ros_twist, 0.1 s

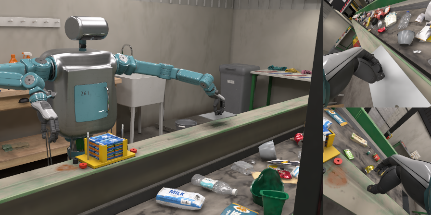R 432 -406 152, 1 -9 -100, 100 0 1, 49, tips 15 15 125, 22 79 125, 4 79 125. L 435 686 78, 1 -1 -100, -8 -100 1, 18, tips 16 -31 124, 22 -64 125, 4 -63 125. Base. Camera 1644 -1040 593, -68 70 -23, 71 70 3

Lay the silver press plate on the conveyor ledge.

right_twist: {linear: {x: 0.000, y: 0.000, z: 0.000}, angular: {x: 0.00, y: 0.00, z: 0.00}}
right_gripper: {position: 0.050}
right_thumb: {thumb_x: 0.000, thumb_y: 0.000, thumb_z: 0.000}
right_index: {index_x: 0.000, index_y: 0.000, index_z: 0.000}
right_middle: {middle_x: 0.000, middle_y: 0.000, middle_z: 0.000}
left_twist: {linear: {x: 0.002, y: 0.150, z: -0.086}, angular: {x: -0.04, y: -0.01, z: 0.23}}
left_gripper: {position: 0.003}
left_thumb: {thumb_x: 0.000, thumb_y: 0.000, thumb_z: 0.000}
left_index: {index_x: 0.000, index_y: 0.000, index_z: 0.000}
left_middle: {middle_x: 0.000, middle_y: 0.000, middle_z: 0.000}
cmd_vel: {linear: {x: 0.000, y: 0.000}, angular: {z: 0.00}}
